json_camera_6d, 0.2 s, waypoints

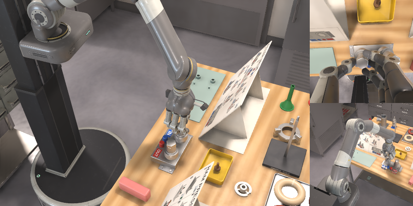R 103 82 1454, 4 71 70, -54 61 -59, 32, tips 0 -27 177, 30 12 176, 0 29 179, -30 13 175. Camera 1206, -4 -71 -70
{"arm": {"position": [0.103, 0.082, 1.454], "rotation": [0.843, 0.351, -0.407, -0.536, 0.608, -0.586], "gripper": 0.032, "thumb": [0.000, -0.027, 0.177], "index": [0.030, 0.012, 0.176], "middle": [0.000, 0.029, 0.179], "ring": [-0.030, 0.013, 0.175]}}

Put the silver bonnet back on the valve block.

{"arm": {"position": [0.105, 0.085, 1.454], "rotation": [0.107, 0.698, -0.708, -0.994, 0.103, -0.048], "gripper": 0.017, "thumb": [0.000, -0.010, 0.171], "index": [0.030, 0.011, 0.175], "middle": [0.000, 0.009, 0.174], "ring": [-0.030, 0.012, 0.175]}}
